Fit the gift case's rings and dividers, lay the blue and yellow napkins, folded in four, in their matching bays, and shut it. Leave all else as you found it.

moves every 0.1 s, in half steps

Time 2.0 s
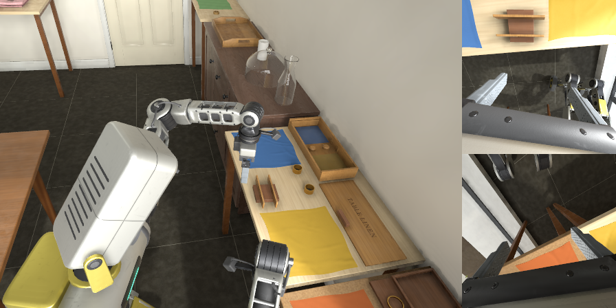C541 R528701336500600500509500600110e509677273 L521686442500600500491500400110e453648459

hold
B500500502
B501500507
B501500515
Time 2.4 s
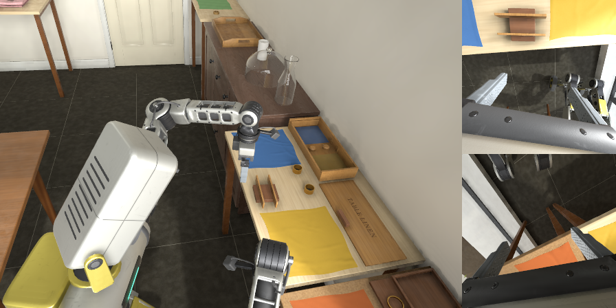C541 R528701337500600500507500600110e509677274 L520686443500600500492500400110e452648459

B502500523
L499500501 B502500530
B503500537
B503500543
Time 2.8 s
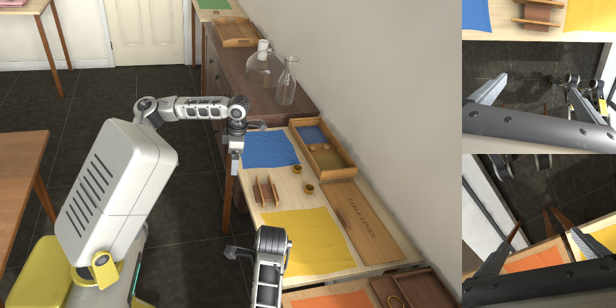C541 R528701347500600500498500600110e515677281 L509686452500600500502500400110e442648461

R500500503 L499500501 B503500550
B504500556
B505500561
B505501566
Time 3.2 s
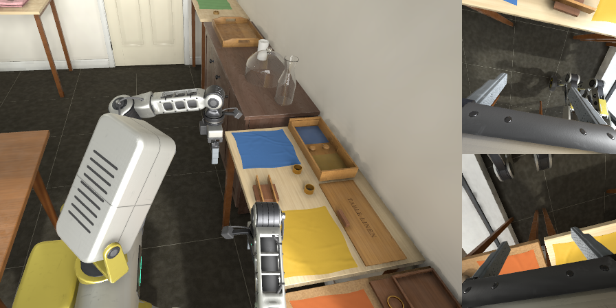C541 R527701365500600500480500598110e525676297 L490686464500600500519500402110e422648462

B505501570
L499500501 B505500574
B506500578
B506500581
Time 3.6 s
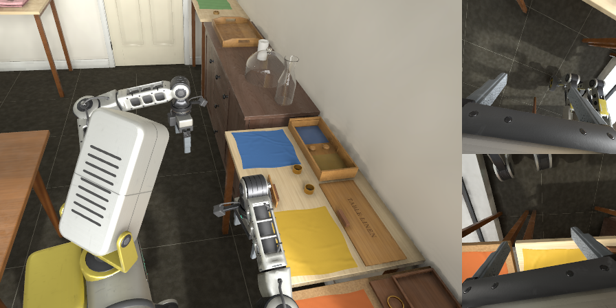C541 R520701386500600500459500591110e533676319 L461686475500600500541500409110e397648458

B506501582
L499500499 B506501583
B506501584
B506500584
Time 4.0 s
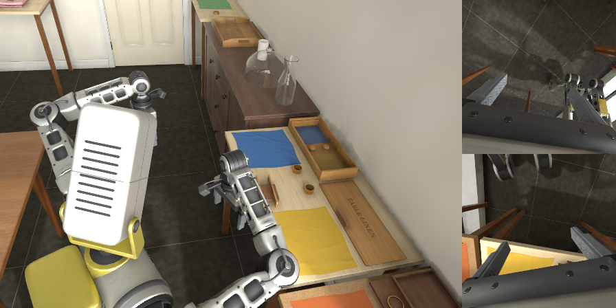C541 R506701408500600500437500578110e536676347 L427686479500600500563500422110e369648446

B506500583
B506500582
B506501580
B505501577
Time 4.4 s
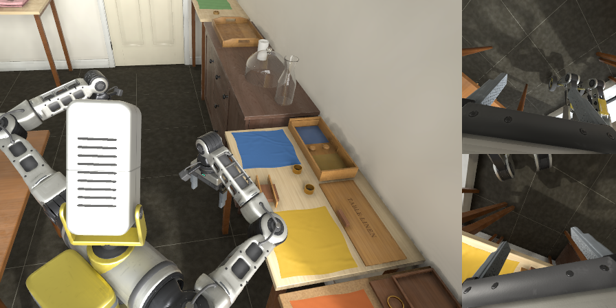C541 R489701426500600500420500560110e533676373 L394686475500600500580500440110e346648429

B505500573
B505500569
B505500565
B504500560
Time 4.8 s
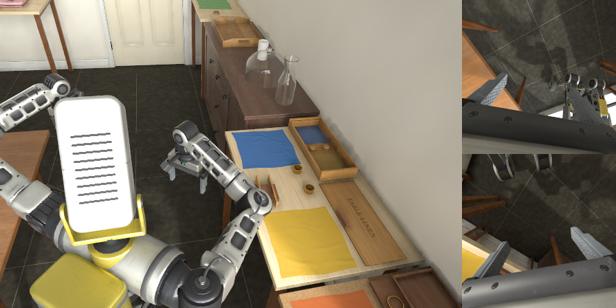C541 R471701436500600500409500542110e525676395 L369686466500600500591500458110e331648410

L500500500 B504500554
B504500548
L501500501 B503500541
B502501534
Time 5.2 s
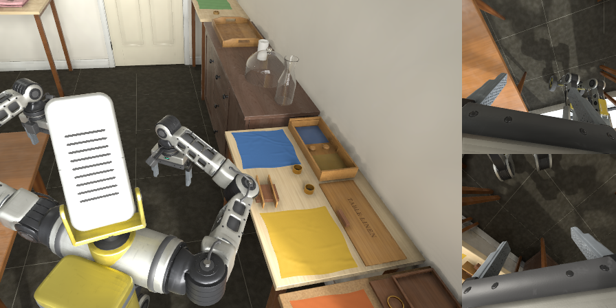C541 R458701441500600500404500529110e516676408 L353686456500600500596500470110e322648395

R501500499 B502501528
B502500521
L501500501 B501499513
R503500500 B501500505
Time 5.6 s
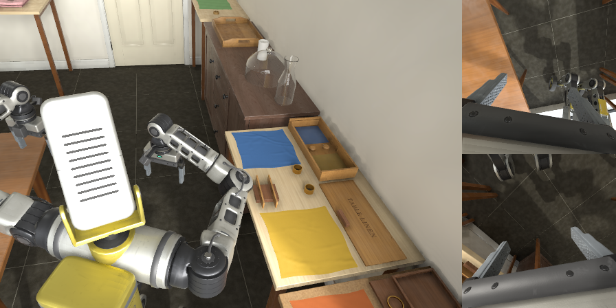C541 R453701443500600500403500524110e512677414 L347686452500600500597500476110e319648388

L501500501 B505500501
B515500500
B527500500
B538500500
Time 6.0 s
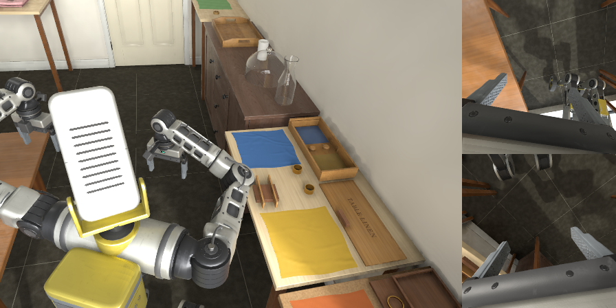C541 R455701448500600500403500524110e514677420 L348686458500600500597500476110e321648393

B547500500
B555500500
B561500501
B565500501
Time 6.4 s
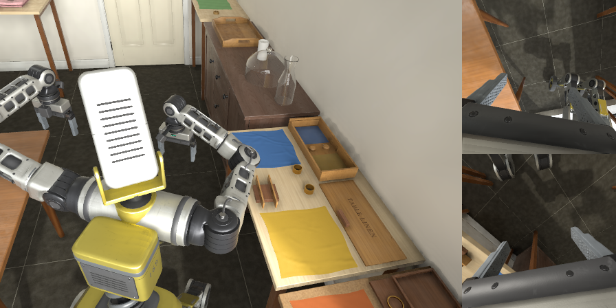C541 R461701474500600500403500524110e519677442 L355686484500600500597500476110e327648416

B566500500
B565500500
B562500500
B558500500
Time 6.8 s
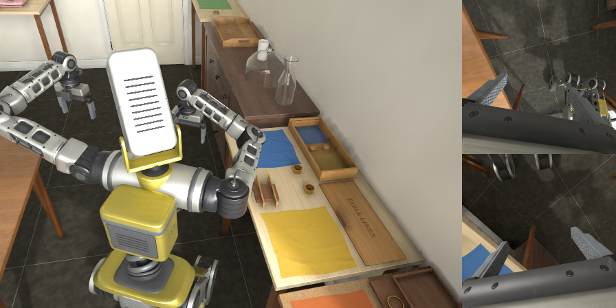C541 R468701501500600500403500524110e526677470 L361686511500600500597500476110e333648443

B551500500
B543500501
B533500500
B522500500
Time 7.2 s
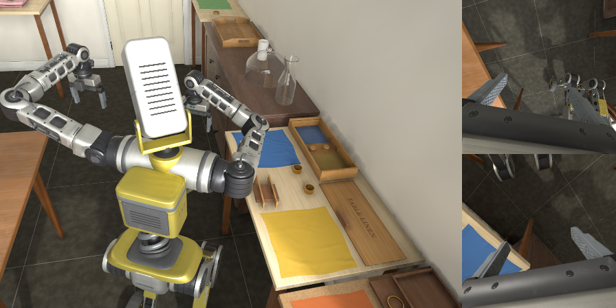C541 R472702517500600500403500524110e531677489 L365686527500600500597500476110e338648462

B511500500
B503500497
B502500489
B505500480
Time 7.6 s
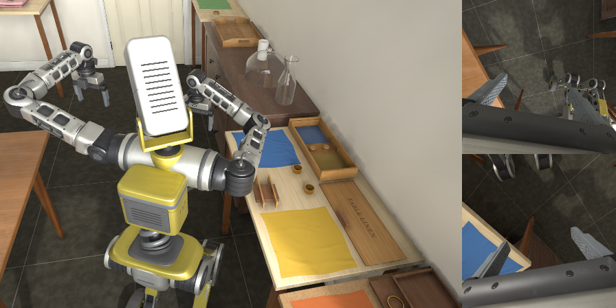C541 R474701520500600500403500526110e532677491 L368686531500600500597500474110e339648466

B508500470
B511500461
R501500499 L503500500 B513500452
R503500500 B515499445
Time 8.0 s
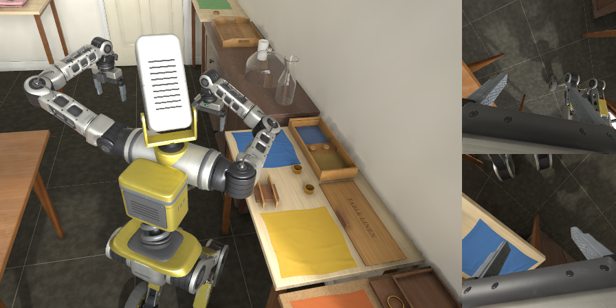C541 R488701522500600500407500538110e541677486 L385686547500600500592500462110e346647483

B516499438
B518499432
L501500501 B519499427
B520498423
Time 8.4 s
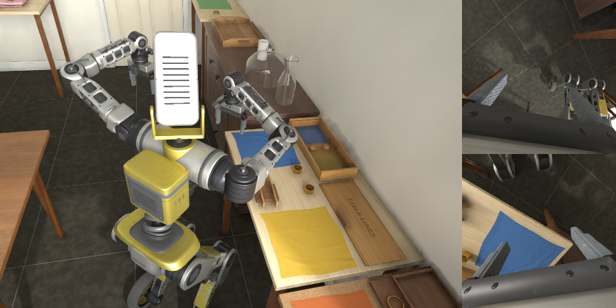C541 R512701520500600500417500556110e555677475 L416686566500600500582500443110e364647512

B521498420
B521498419
B521499419
B521499420
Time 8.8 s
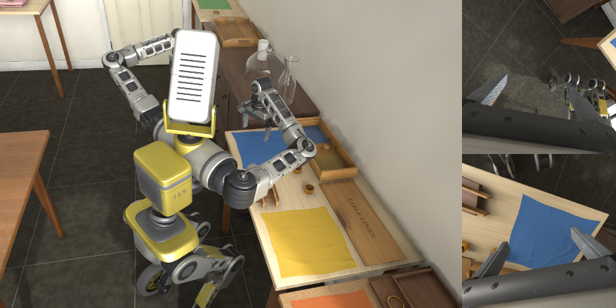C541 R538701513500600500434500575110e569677458 L456686581500600500566500425110e393647540

B520499422
B519498425
B518498430
B517499435
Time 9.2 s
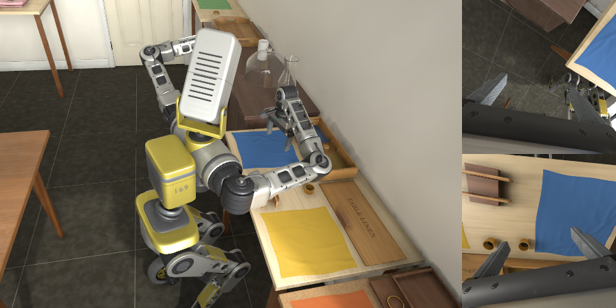C541 R559701500500600500452500588110e577677439 L494686585500600500548500412110e424647559

B515500442
B513500449
B511499457
B509499466
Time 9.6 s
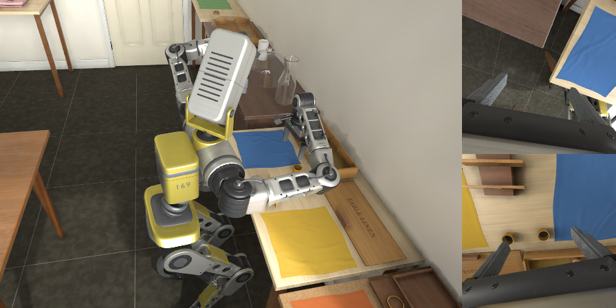C541 R571701490500600500465500594110e581677426 L520686583500600500535500406110e449647568

L497500500 B506500476
R499500501 B504500485
R497500503 L496500501
hold
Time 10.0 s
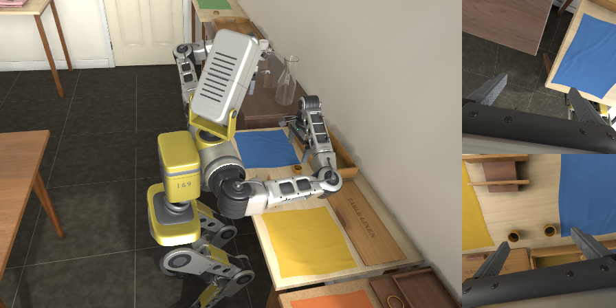C541 R574701487500600500469500595110e582677422 L526686582500600500531500405110e456648570

hold
hold
hold
R504500480500488500495e508492476 L482530486e478510496
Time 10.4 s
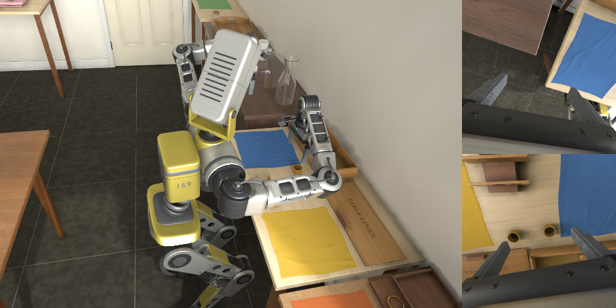C541 R574701487500600500468500595110e581677422 L525687581500600500531500405110e456648570

R508502461500474500488e515484454 L466564471e454510488
R509500447500466500500e518474439 L460580461e444504480
R509500444500464500493e515468433 L458586457e450490475
R510500442500464500500e511464431 L462590448
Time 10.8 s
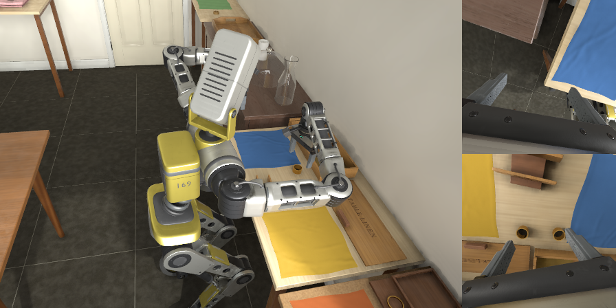C541 R576702475501600500445500584091e585672410 L517705573500600500531500405110e446648567

R513500443500464500494e507464430 L471586440499500501495
R513500443499464501500e501460432 L500570431500502500500
R510500445499464501493e496462436 L528552424500502500496
R508500455500470500500e494470446 L540528434499502501500
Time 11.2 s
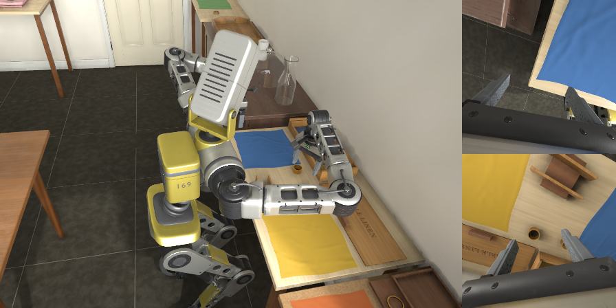C541 R578702463500600500425500566078e585664395 L518719558500600500530500405101e446651568

R509498465500476500500e495480459 L541508450499502501500
R507500469499480501500e495486464 L542502457500502500500
R507500469499480501493e495498467 L543502458500502500496e576654528
R506500465500478500500 L546502456e597650512
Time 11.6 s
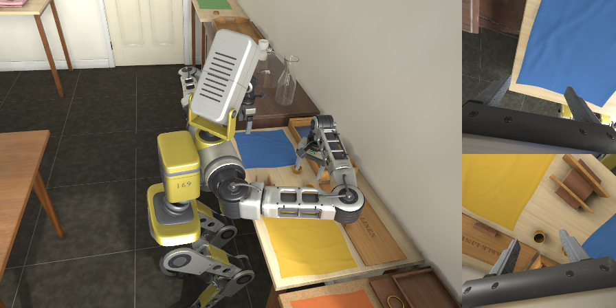C541 R580702456500600500415500553071e584661386 L527719548500600500529500404097e460675576

R506502462500476500500 L552498450500502500500e608606500
R508502458500474500494 L558500442500502500496e609566493
R510500451500470500500 L569500433500504500500e618538488
R512500444500466500493 L578502425500504500495e621514483
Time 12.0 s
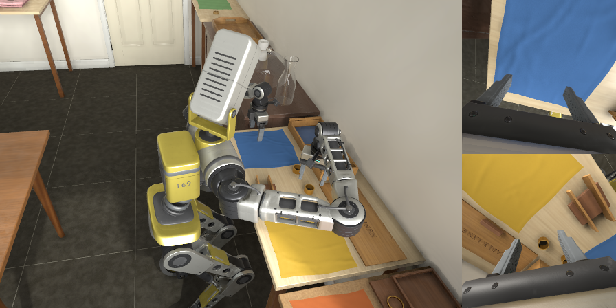C541 R582702446500600500406500533058e582663377 L541719535499600500527500404088e484692574

R512502441500464500500 L581500425500504500500e613496479
R512502441500462500493 L580498428499504499496e605480473
R512502441499462499500 L583496428e599466470
R512502441499462499494 L583496428499502499496e596458463
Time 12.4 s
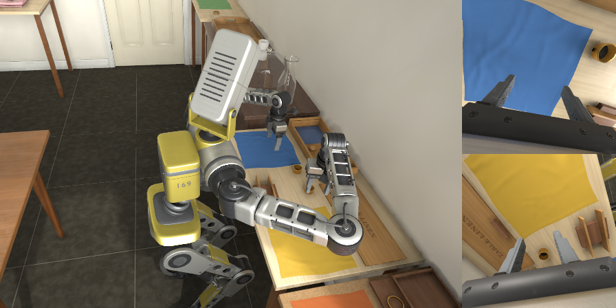C541 R584702433501600500400501506045e578665365 L558718519499600500525501403080e508689568

R512500444499464501500 L582500424499504499500e590450457
R510500448499466501495 L582504421499504499496e583444452
R510500454500468500500 L581510425e577454445
R508500464500476500500 L573518432499502499500e566480441
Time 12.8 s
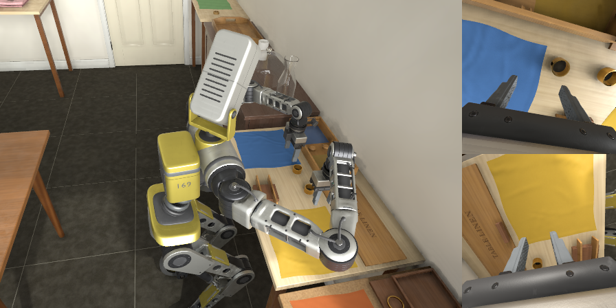C541 R586702423500600501402500481040e572667355 L576720503499600501523501403076e527678557

R505500482500488500500 L560534447
L542540463
L519528483
L506508495497500500503
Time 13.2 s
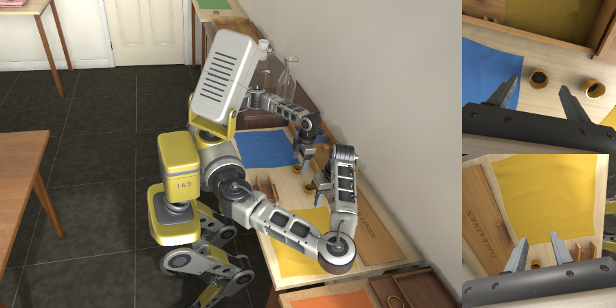C541 R587702421500600500402500478040e571667353 L583726496500600501522501403076e535679549

hold
L500502500499500499495
hold
hold
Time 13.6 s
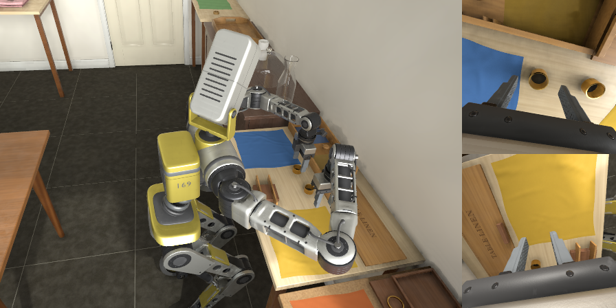C541 R587702421500600500402500478040e571667354 L583726496500600500522500403074e535680549

hold
L499516501
L499532501500500500489
L499536501
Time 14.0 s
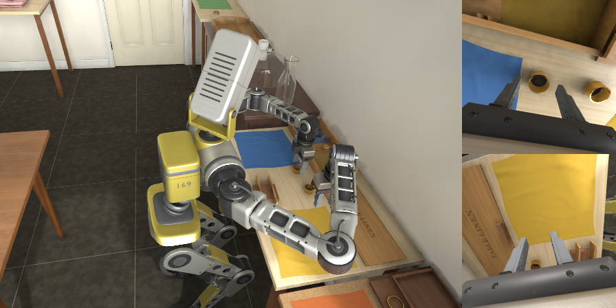C541 R587702421500600500402500478040e571667354 L583729496500600500522500403063e534682549

L501530501500500500489
L500522500
L501512499
hold
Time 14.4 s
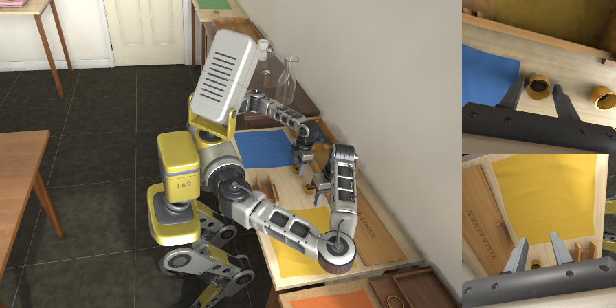C541 R587702421500600500402500478040e571667354 L583734496500600500522500403052e534684549

hold
L500500500500500500477
hold
hold
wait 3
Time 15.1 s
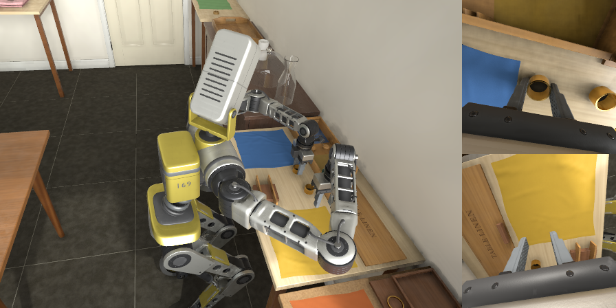C541 R587702421500600500402500478040e571667354 L583734496500600500522500403038e534684549

L500464500
L504430504
L520420522
L539434540
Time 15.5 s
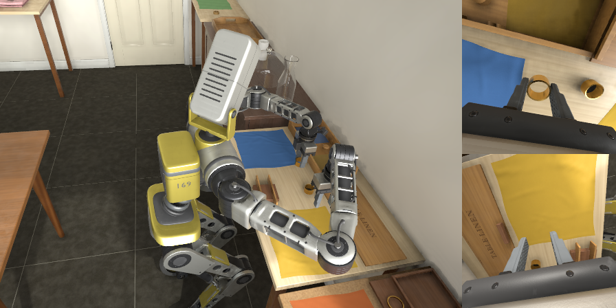C541 R587702421500600500402500478040e571667354 L585723498500600500522500403038e535679549

L556460560
L567484569
L570498575
L570500575e514482482
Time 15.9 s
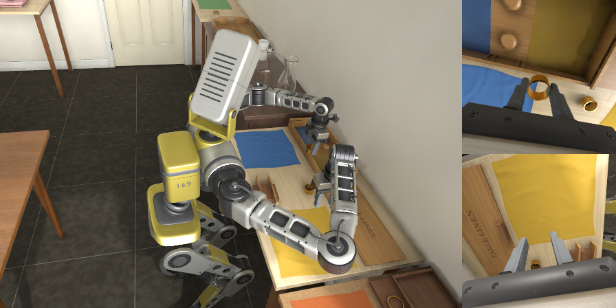C541 R587702421500600500402500478040e571667354 L598717512499600500522500403038e536675547

L571500573
L571498571
L558504558
L543508545
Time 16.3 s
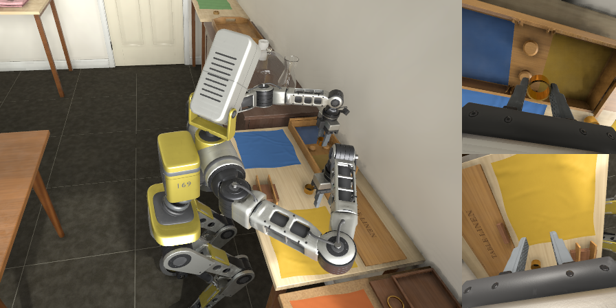C541 R587702421500600500402500478040e571667354 L611717525499600499522499403038e542671539

L535510539
L535512536
L527520527
L513520512
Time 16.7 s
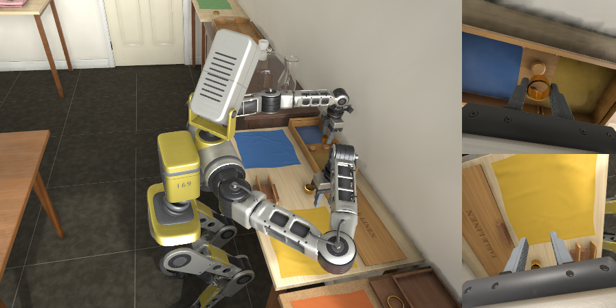C541 R587702421500600500402500478040e571667354 L619720534500600499522499403038e548670525

L504512504
hold
hold
hold
hold
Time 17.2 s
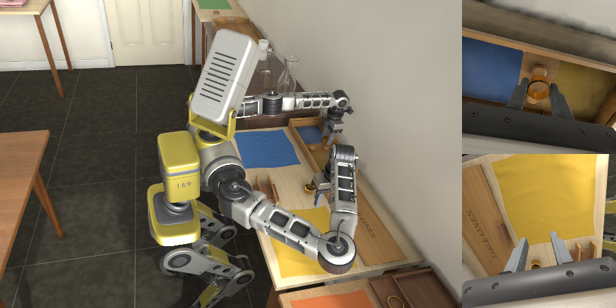C541 R587702421500600500402500478040e571667354 L620722534500600500522500403038e548670523

L494500500 B502500499
R499500499 L489500499 B504500498
R499500499 L486500499 B506500498
L485500498 B507500498
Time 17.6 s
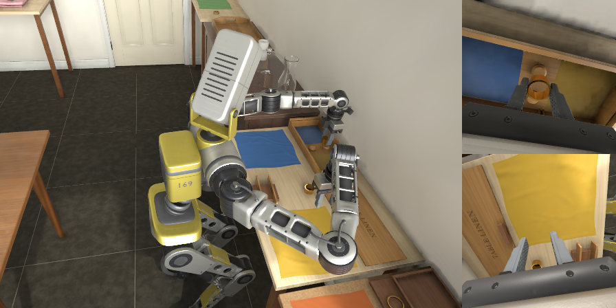C541 R588702421500600500402500479040e572667353 L619722534500600500522500402038e547672531

R500500497 L485500498 B508500497
L486500499 B507500497
L487500501 B506500497
L487500501 B504500498
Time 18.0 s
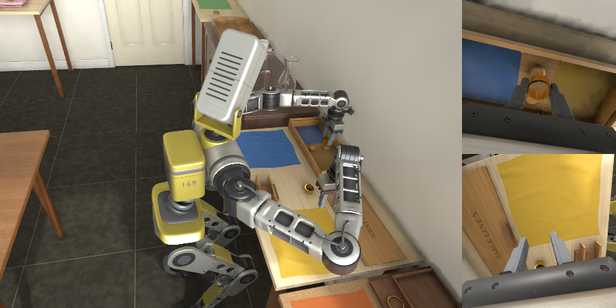C541 R591702421500600500402500479040e574667353 L620722534500600500521500402038e548673538

L493500501500498500500 B503500499
R500500503 L496498504
R501500504 L497498505
hold
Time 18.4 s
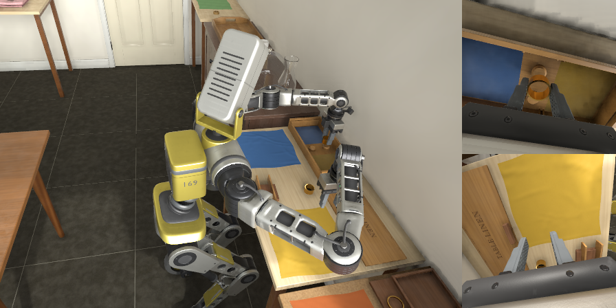C541 R591702421500600500402500480040e575667354 L620722534500600500522500402038e548673540

hold
hold
L510526502
L518548505
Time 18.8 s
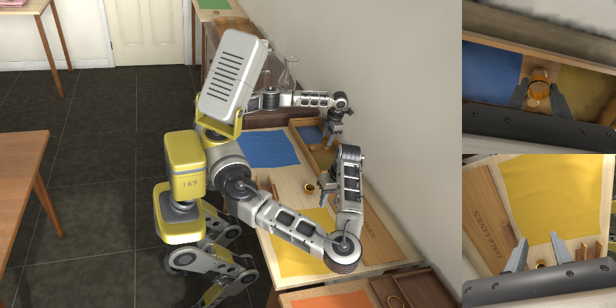C541 R591702421500600500402500480040e575667354 L621726535500600500522500402038e548674539

L514550504
L504536502500500500515
L500520503
hold
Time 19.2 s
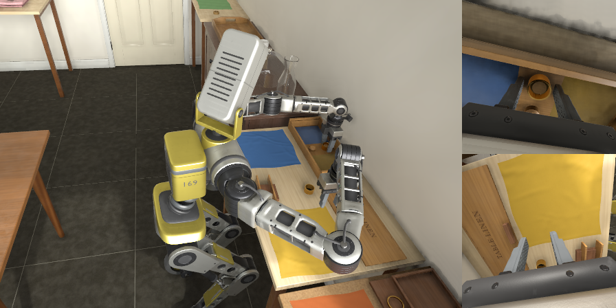C541 R591702422500600500402500480040e575667354 L622732535500600500522500402053e550678535

hold
hold
hold
L499464496
L496430490
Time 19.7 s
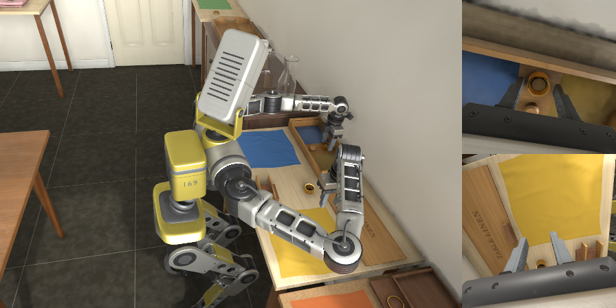C541 R591702422500600500402500480040e575667354 L622727535500600500522500402053e550677536

L482428462
L467454433500500500507
L458476414e484500530
L454490404500500500510e488504519
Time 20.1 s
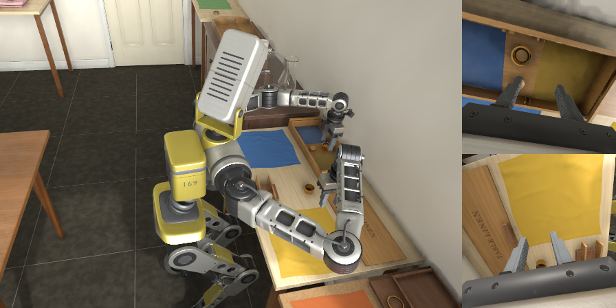C541 R591702421500600500402500480040e575667354 L615718520501600501522501402063e547674542

L454498401e495506507
L454502401499500501504
L455502398
L456498397499500501503
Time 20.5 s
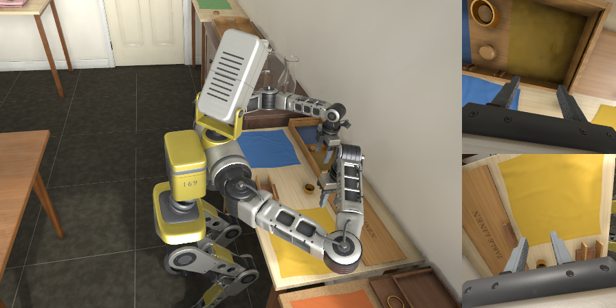C541 R591702421500600500402500480040e575667354 L605718499501600501522501402070e547675541

L456500400
L456502403
L457506404
L458512406499500501504
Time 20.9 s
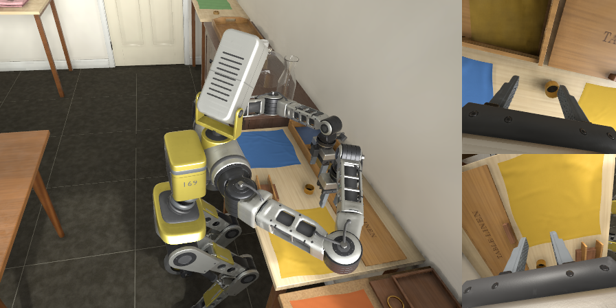C541 R591702421500600500402500480040e575667354 L595718478501600501522500402074e551677534

L463528423e513514464
L473540446e509516474
L487530471
hold
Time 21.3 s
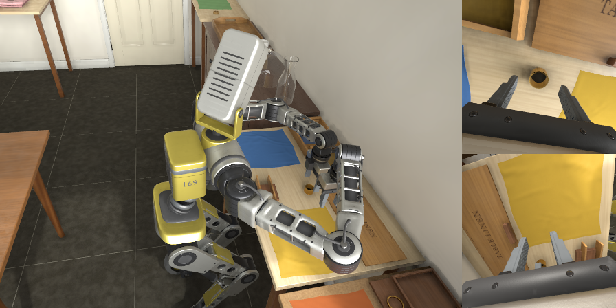C541 R591702421500600500402500480040e575667354 L591725467500600500522500402074e553680528

hold
hold
hold
L500518503
L500538503500500500489
